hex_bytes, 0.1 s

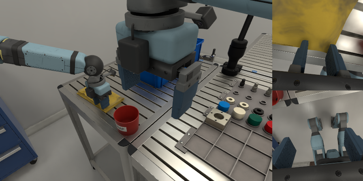R 19 150 202, 0 100 0, 71 0 -71, 94. L -172 423 506, 0 100 -1, 76 0 -65, 36. Camera 456, -3 59 81, 100 6 0

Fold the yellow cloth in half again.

7FF7FF8008008007FF00086E80E7CE7FD7C87FFA20
